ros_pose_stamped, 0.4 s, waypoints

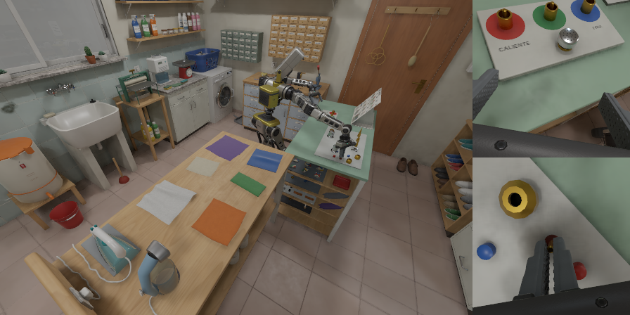R -23 -806 888, -3 -20 -98, -99 13 0, 7. L 519 -142 952, -11 -77 -63, -99 14 0, 110. Base. Camera -1332 -1322 1797, 44 64 -63, 83 -56 1
right_pose: {position: {x: -0.0226, y: -0.8060, z: 0.8881}, orientation: {x: 0.657, y: -0.747, z: 0.066, w: 0.076}}
right_gripper: {position: 0.0068}
left_pose: {position: {x: 0.5192, y: -0.1418, z: 0.9517}, orientation: {x: 0.590, y: -0.683, z: 0.282, w: 0.325}}
left_gripper: {position: 0.1100}
base: {forward: 0.0000, left: 0.0000, turn_left: 0.000}

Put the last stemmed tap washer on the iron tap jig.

right_pose: {position: {x: -0.0218, y: -0.8054, z: 0.9327}, orientation: {x: 0.657, y: -0.747, z: 0.067, w: 0.076}}
right_gripper: {position: 0.0046}
